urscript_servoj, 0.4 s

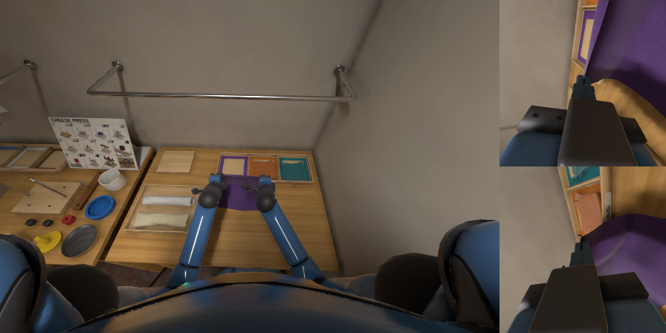R joints -26 -6 108 -32 -53 128, 554 -84 124, 84 -5 -54, -53 4 -84, 2. L joints -13 -7 109 -11 -45 -77, 571 133 125, 85 -5 -53, -53 3 -85, 2. Torso joints 715. Base. Camera 104 -2 832, 59 -2 -80, -3 -100 0
servoj([-0.4620, -0.1006, 1.8791, -0.5561, -0.9185, 2.2366]) # right
rq_move(249) # right
servoj([-0.2302, -0.1246, 1.9019, -0.2005, -0.7793, -1.3388]) # left
rq_move(250) # left
set_torso([0.715])
set_base([0.000, 0.000, 0.0000])

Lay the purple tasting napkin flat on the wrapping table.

servoj([-0.4906, -0.1342, 1.8944, -0.5505, -0.9673, 2.2607]) # right
rq_move(255) # right
servoj([-0.2365, -0.1610, 1.9187, -0.1946, -0.8208, -1.3417]) # left
rq_move(255) # left
set_base([0.000, 0.000, 0.0001])
